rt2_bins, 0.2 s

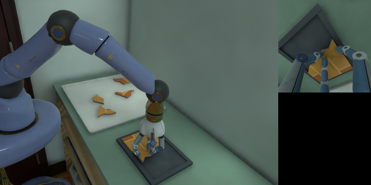R 456 -356 46, 0 0 -100, -42 91 0, 31, tips 0 -12 146, 37 23 146, -13 7 146. Base. Camera 83 -787 616, 50 71 -50, 84 -54 8

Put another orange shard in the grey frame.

0 128 128 125 128 128 132 226 128 128 128 128 128 128 128 128 128 128 128 128
